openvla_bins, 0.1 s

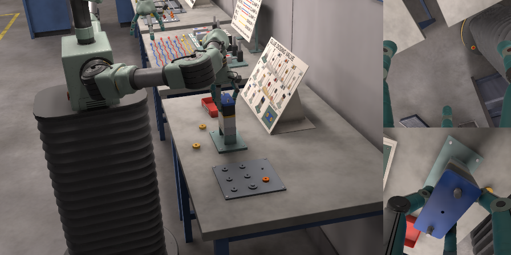R 124 -90 1699, 17 87 46, -97 23 -8, 48, tips 0 -28 151, 26 23 149, -25 23 150. L -191 -426 2057, 7 89 45, 25 42 -87, 142, tips 0 82 147, 71 -41 147, -71 -41 147. Base. Camera 864, -7 -89 -45

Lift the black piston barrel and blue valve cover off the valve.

127 120 124 128 128 128 60 128 128 128 128 128 128 128 128 128 128 128 128 128 128 128 255 128 128 128 128 128 128 128 128 128 128 128 128
